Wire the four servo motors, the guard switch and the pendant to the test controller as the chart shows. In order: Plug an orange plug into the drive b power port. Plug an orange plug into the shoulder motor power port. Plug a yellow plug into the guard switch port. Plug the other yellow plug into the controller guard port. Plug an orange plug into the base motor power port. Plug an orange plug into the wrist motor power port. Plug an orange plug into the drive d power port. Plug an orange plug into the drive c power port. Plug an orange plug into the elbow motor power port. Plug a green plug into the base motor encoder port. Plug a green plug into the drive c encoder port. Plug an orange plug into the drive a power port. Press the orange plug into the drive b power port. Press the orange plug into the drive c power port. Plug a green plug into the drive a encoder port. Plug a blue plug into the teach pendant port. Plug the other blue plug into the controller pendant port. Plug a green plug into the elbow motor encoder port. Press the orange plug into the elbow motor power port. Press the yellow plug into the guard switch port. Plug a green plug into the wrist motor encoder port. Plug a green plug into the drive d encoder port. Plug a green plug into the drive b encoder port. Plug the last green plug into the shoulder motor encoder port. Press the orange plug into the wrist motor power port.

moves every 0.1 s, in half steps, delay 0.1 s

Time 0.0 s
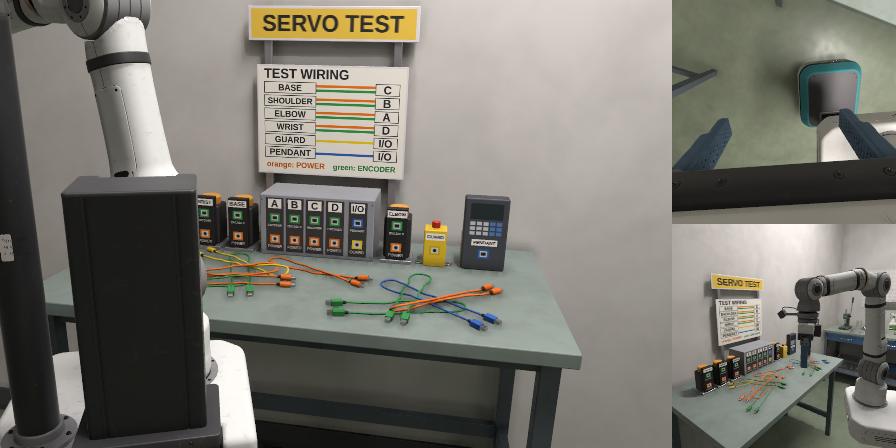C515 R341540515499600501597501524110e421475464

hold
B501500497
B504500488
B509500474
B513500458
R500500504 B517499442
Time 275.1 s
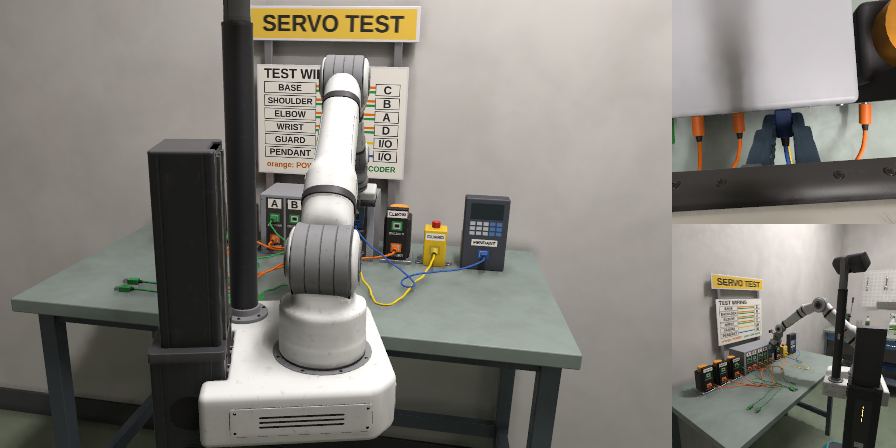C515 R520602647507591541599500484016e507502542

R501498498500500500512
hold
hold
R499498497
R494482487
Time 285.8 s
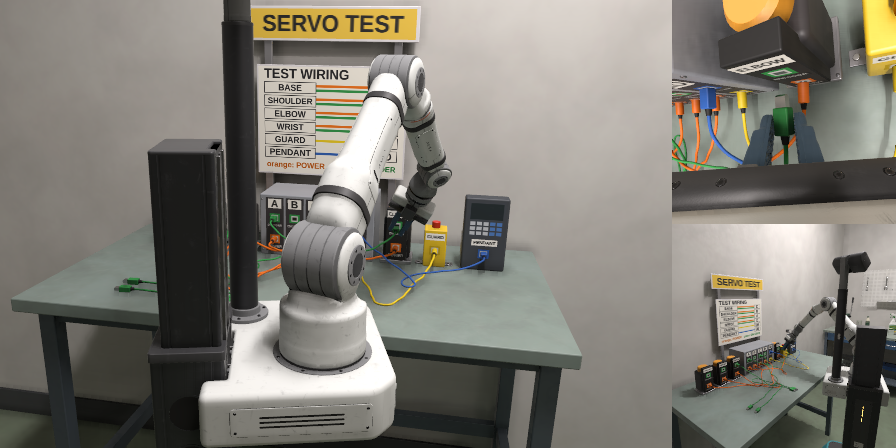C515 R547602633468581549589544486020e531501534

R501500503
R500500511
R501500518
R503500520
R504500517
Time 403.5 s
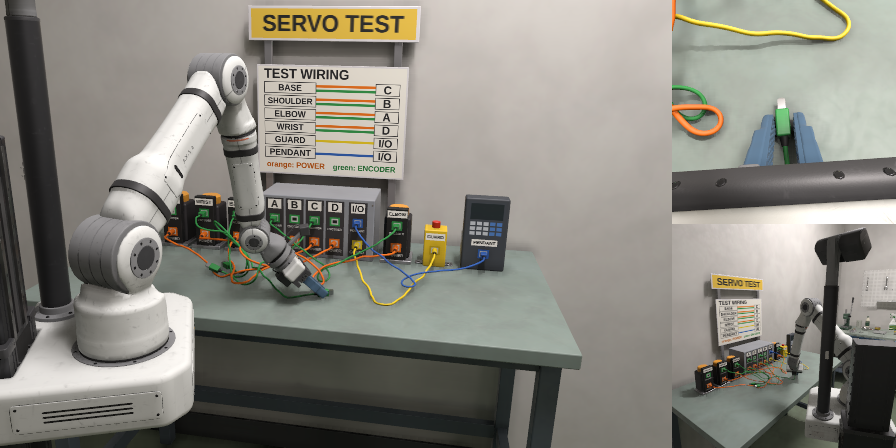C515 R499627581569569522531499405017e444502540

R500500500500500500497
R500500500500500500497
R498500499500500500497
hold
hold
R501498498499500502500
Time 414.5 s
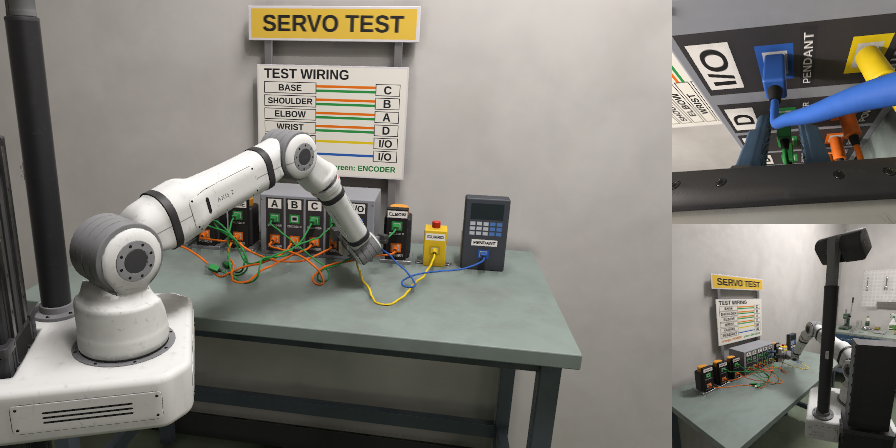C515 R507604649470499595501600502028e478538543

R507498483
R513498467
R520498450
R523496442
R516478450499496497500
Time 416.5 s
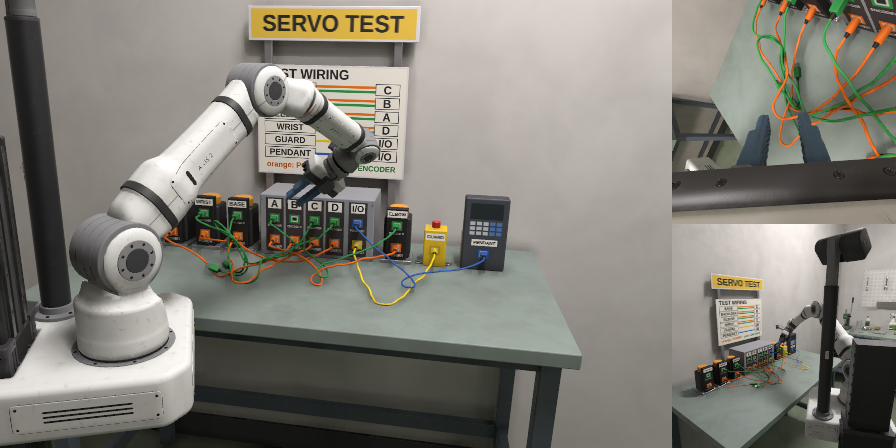C515 R474577613427566519564557551028e465506532

R429510489517450453500
R424512491521452454500
R416512490522456455500
R409516489523458458500
R403534493524462462500
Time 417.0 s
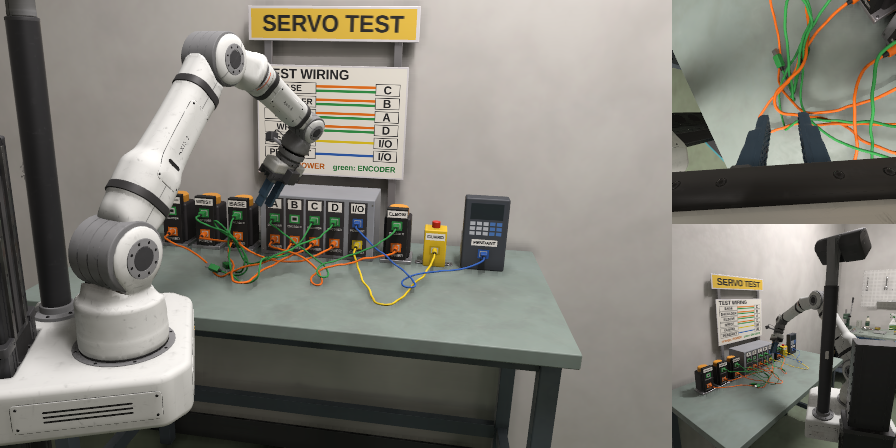C515 R450581609457590507549517585028e441489527

R403552500523468468500
R413566506515480480500
R432568507
R451560508501498498500
R463544507
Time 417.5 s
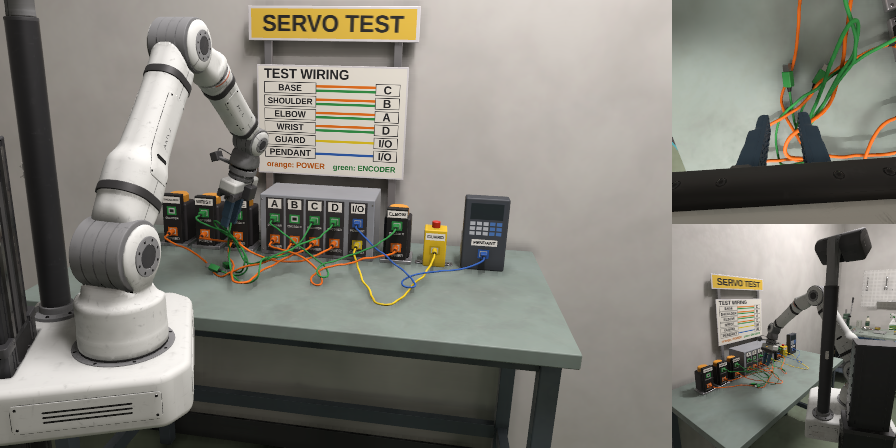C515 R430596610470595511536500593028e430488529

R477522504
R491508501
hold
hold
hold
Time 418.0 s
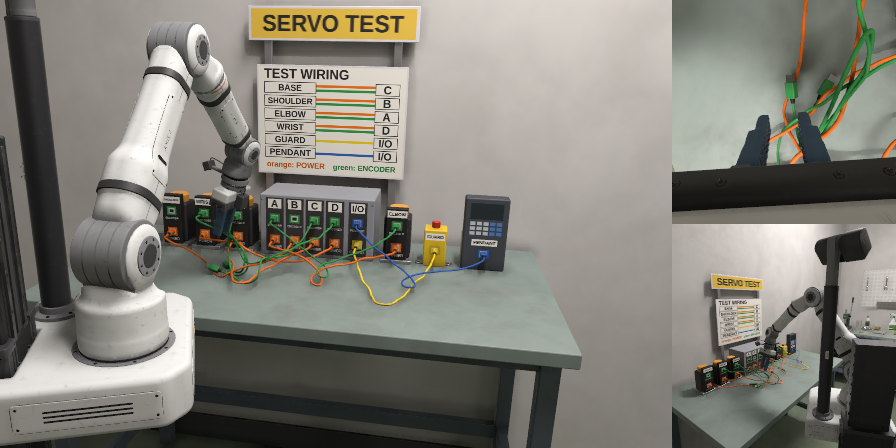C515 R427599610470595511536500593028e429489530

hold
R493510506500500504500
R486522514499500508500
R477534521497498518500
R471542525495496528500
R471548525494496536500
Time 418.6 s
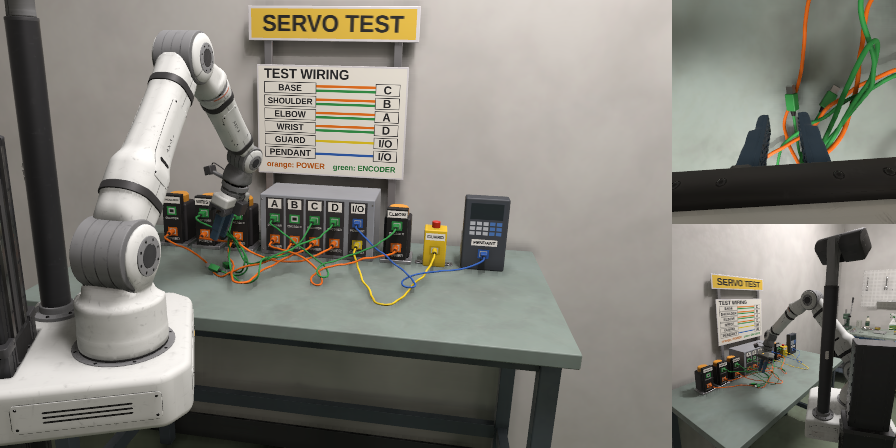C515 R422605614459591509534507594028e431495537

R473554524492496540500
R483560517495498535500
R494564509497500523500
R502560501500500511500
R503554497
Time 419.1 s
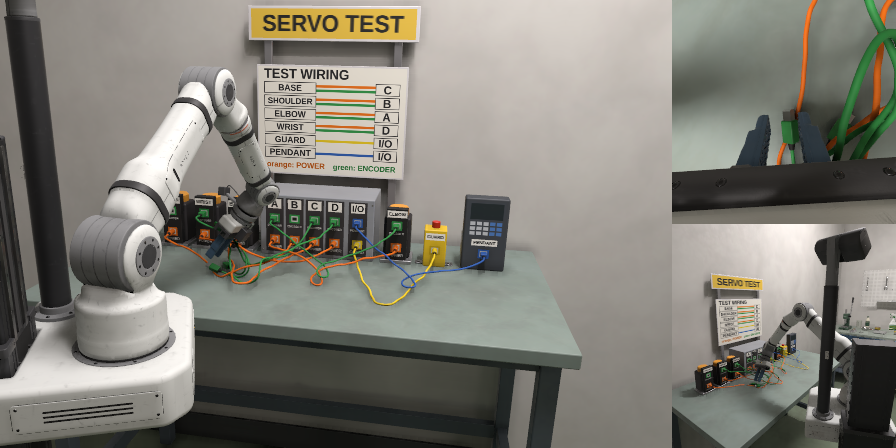C515 R419618617439579504530518594028e437508548

R504544495500500500500
R504532495
R503516497
hold
hold
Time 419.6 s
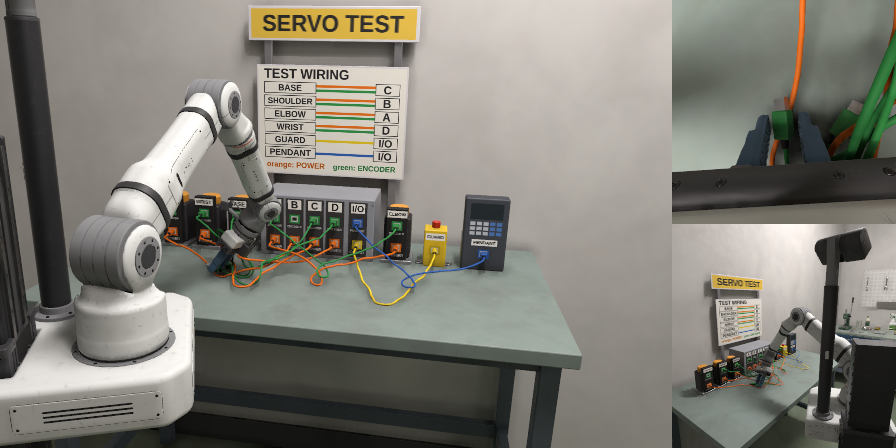C515 R420627617438579504529519594028e439515552

R498498499514504497500
R497498501531506493500
R497498501542508491500
R497498501542510491500
R497498501538510492500
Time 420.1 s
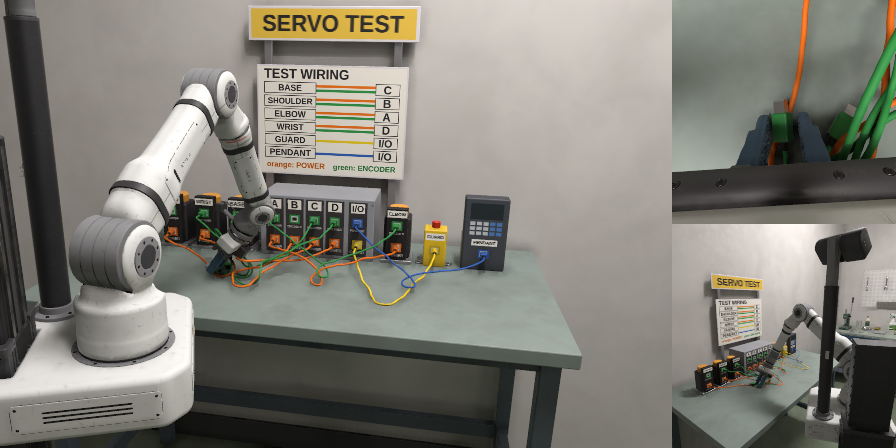C515 R420627616442578524534496594028e438509549

R498498499533506492500
R498498499525504493500
R500500500515504495500
R499500502508502497500
hold
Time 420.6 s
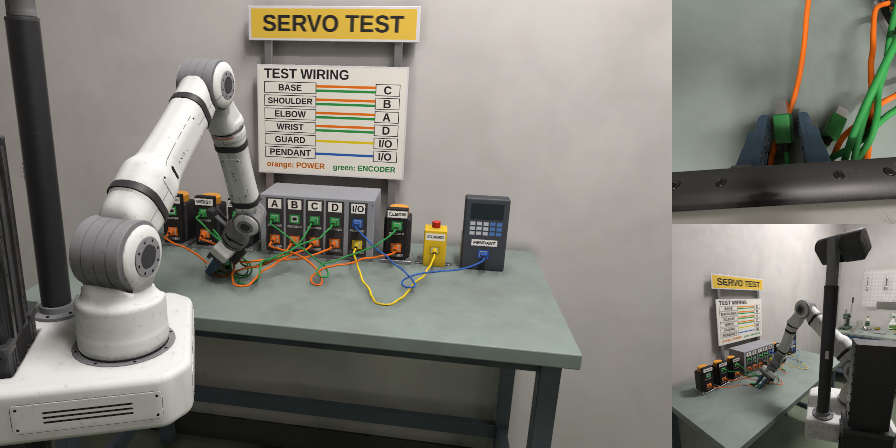C515 R419626616449574544538473589028e437505545

hold
hold
R500498500500500500472
hold
hold
hold
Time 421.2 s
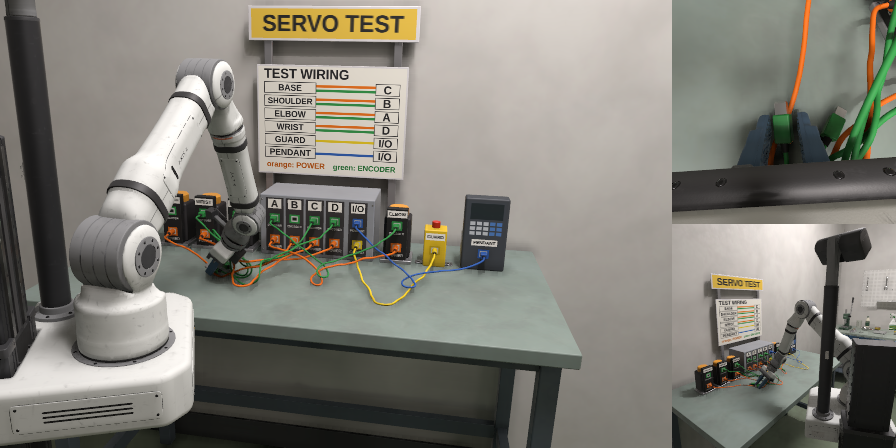C515 R419626616449574544538473589022e437505545

hold
hold
R496496500
R488488502500502500500
R476478501494506500500
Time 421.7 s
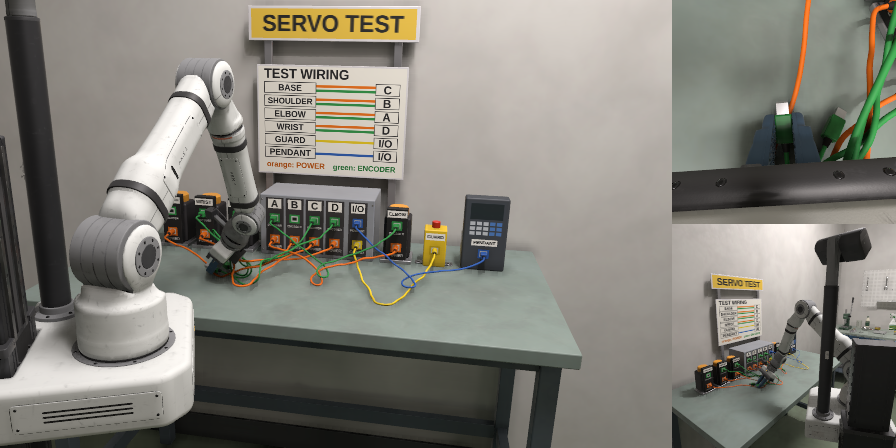C515 R418625616449574544538473588016e436504545

R467470497488510497500
R459464494482516497500
R457462494475520497500
R460460492471522497500
R464458492471522497500
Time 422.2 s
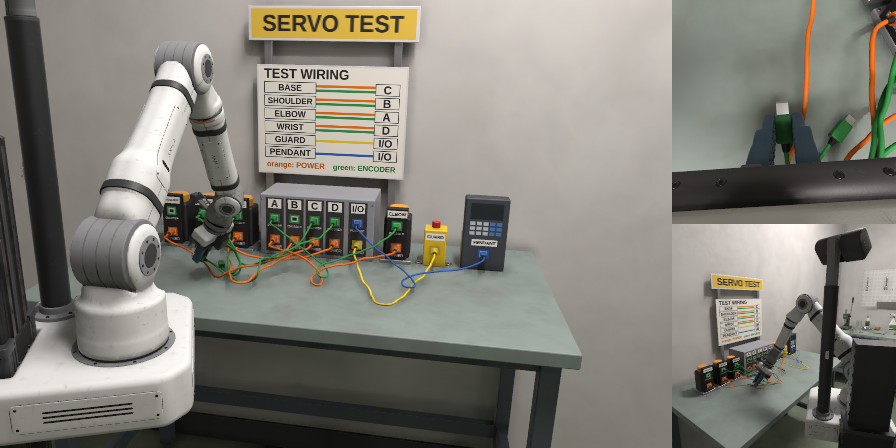C515 R409618616456581539548485586016e428497540

R473454493475520498500
R483456495481516499500
R490462498487510499500
R492468499493506501500
R494478498496502500500
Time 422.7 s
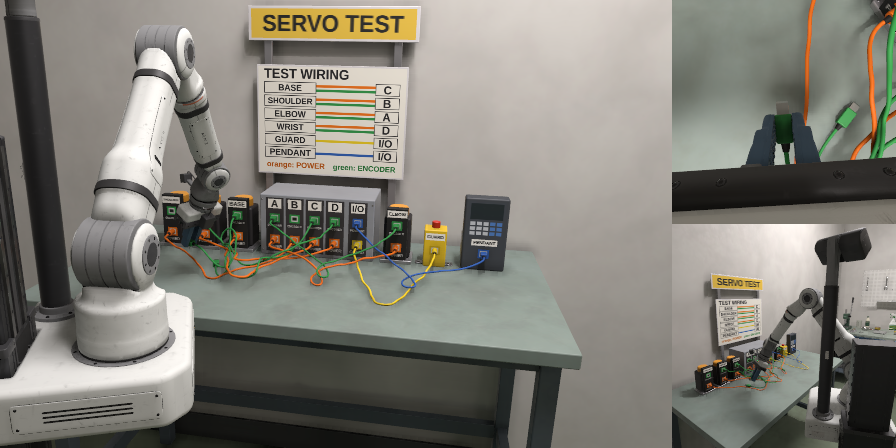C515 R404607615462588530560499580016e421489533

hold
hold
hold
hold
R509482499500502500500
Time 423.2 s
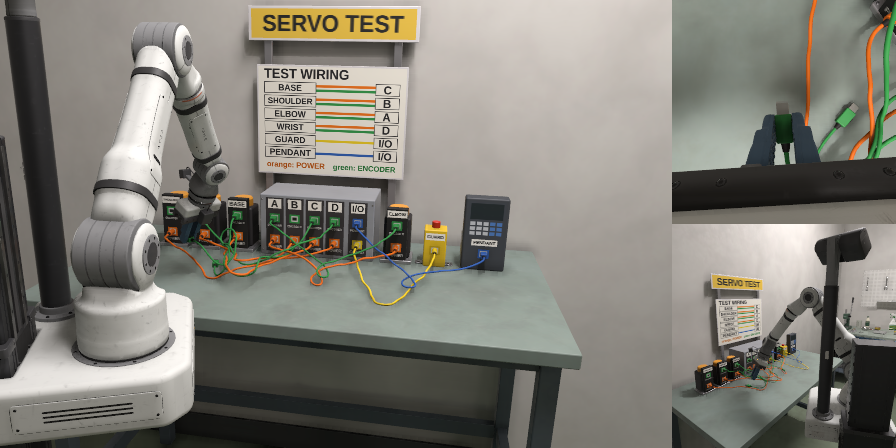C515 R404605615462588529560500580016e421489532

R518462499500506500500
R530440499500516500500
R539428499498526499500
R551428501497540497500
R563436504497552497500
